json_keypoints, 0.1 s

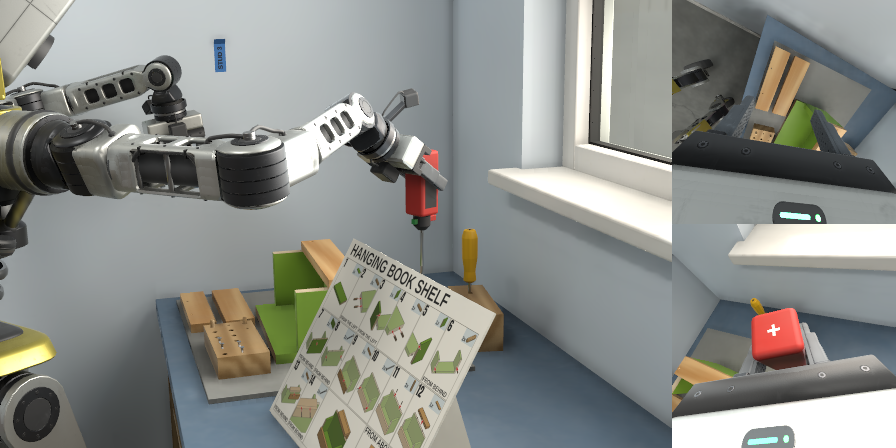R 508 -517 332, 79 -21 -58, -26 -97 -1, 42. L 504 47 298, 17 0 -98, 85 -50 15, 80. Base. Camera -851 -1304 613, 79 57 -22, 58 -81 -3
{"right": {"points": [413.6, -492.8, 401.8, 516.2, -487.5, 332.5, 500.3, -547.3, 332.0]}, "left": {"points": [482.8, 47.8, 416.5, 546.5, 22.3, 306.0, 461.1, 72.6, 290.7]}, "base": [0.0, 0.0, 0.000]}

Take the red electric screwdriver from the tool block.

{"right": {"points": [361.7, -496.0, 424.3, 462.6, -485.6, 355.3, 454.7, -536.3, 355.2]}, "left": {"points": [482.4, 48.0, 416.7, 546.2, 22.5, 306.2, 460.8, 72.8, 290.8]}}
